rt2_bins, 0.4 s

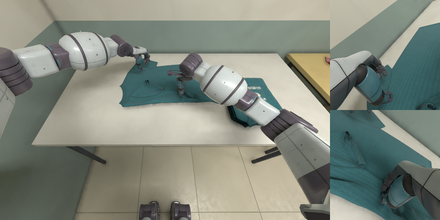R 722 -99 829, -29 -1 -96, 96 0 -29, 10, tips 21 43 153, 30 73 155, 6 73 154. L 935 149 886, 13 -7 -99, -87 47 -15, 50, tips 22 -22 153, 30 -93 155, 6 -93 154. Base. Head 0 56. Camera 183 0 1437, 56 0 -83, 0 -100 0

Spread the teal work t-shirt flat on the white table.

0 128 108 128 128 128 128 233 128 128 128 128 128 128 128 128 128 128 128 128 128 128 128 147 128 128 128 128 128 128 128 128 128 128 128 128 128 128
